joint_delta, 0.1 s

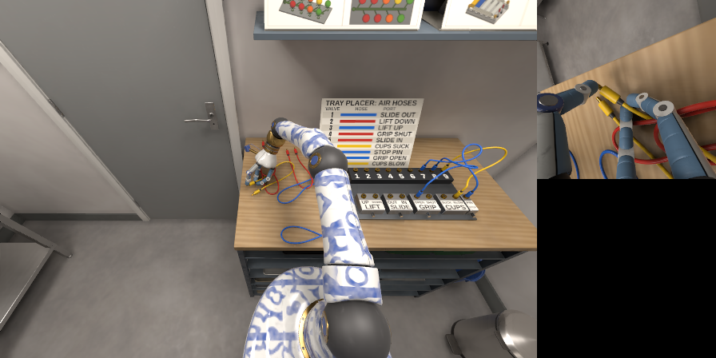R joints 3 74 34 47 -5 78 64, 602 202 22, -33 39 -86, 55 -66 -51, 30, tips 0 -50 146, 8 4 147, -8 4 147. Torso joints 593. Base. Head 0 50. Camera 17 151 733, 64 0 -77, 0 -100 0

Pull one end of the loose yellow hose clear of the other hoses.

R496588527352539614472498t500502500i499500500m501499499 B500500500
